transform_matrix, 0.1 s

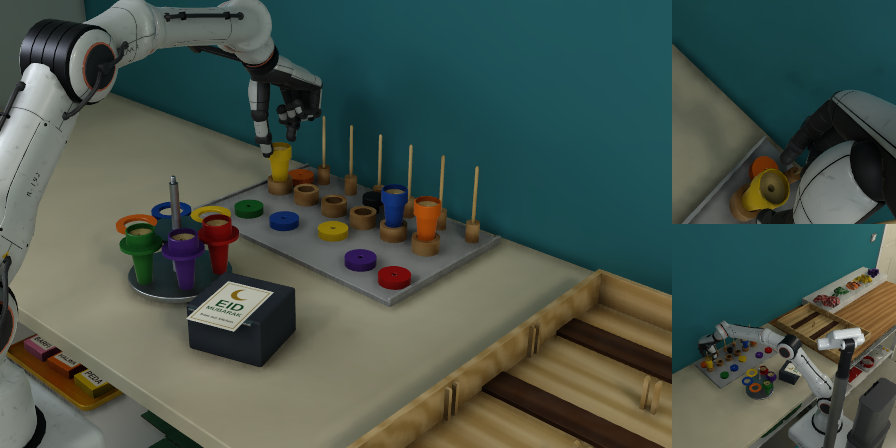R 829 233 117, 3 1 -100, 97 22 3, 37, tips 21 26 176, 22 107 178, 9 62 105, -14 57 94, -30 56 84. Base. Camera -351 -1011 779, 66 61 -44, 68 -73 0
matrix: -0.221 0.975 0.028 0.829 0.975 0.221 0.009 0.233 0.002 0.029 -1.000 0.117; gripper: 0.037; thumb: 0.021 0.026 0.176; index: 0.022 0.107 0.178; middle: 0.009 0.062 0.105; ring: -0.014 0.057 0.094; little: -0.030 0.056 0.084
base: 0.000 0.000 0.000

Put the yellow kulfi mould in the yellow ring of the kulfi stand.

matrix: -0.220 0.975 0.029 0.828 0.976 0.220 0.010 0.233 0.003 0.031 -1.000 0.104; gripper: 0.038; thumb: 0.021 0.025 0.176; ring: -0.014 0.056 0.093; little: -0.030 0.055 0.084
